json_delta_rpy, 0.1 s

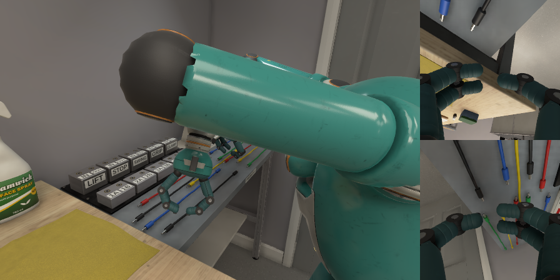R 370 -192 948, -1 -45 -90, 85 -47 23, 16, tips 0 -17 129, 12 16 130, -12 16 130. L 415 154 928, 9 43 -90, -94 -25 -22, 16, tips 0 17 130, 12 -16 130, -12 -16 130. Base. Camera 246 572 1262, 24 -91 -33, -96 -26 3

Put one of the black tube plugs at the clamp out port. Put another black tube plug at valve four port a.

{"right": {"position": {"x": -7.0, "y": -7.9, "z": -13.3}, "rotation": {"roll": -0.9, "pitch": 0.3, "yaw": -2.3}}, "left": {"position": {"x": 11.0, "y": -7.1, "z": -8.2}, "rotation": {"roll": 1.1, "pitch": -0.5, "yaw": -3.2}}}
